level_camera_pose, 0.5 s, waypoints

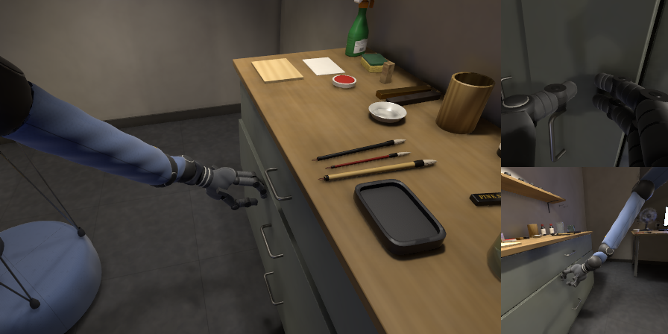R 4 719 773, 79 59 19, 57 -81 14, 21, tips 0 -22 177, 15 22 178, -15 22 178. Camera 890, -1 61 79, 100 2 0
R501680443579559519557419514021t500500500i500500500m500500500

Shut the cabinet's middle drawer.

R506680444579559519557419514020i500499500m500499500
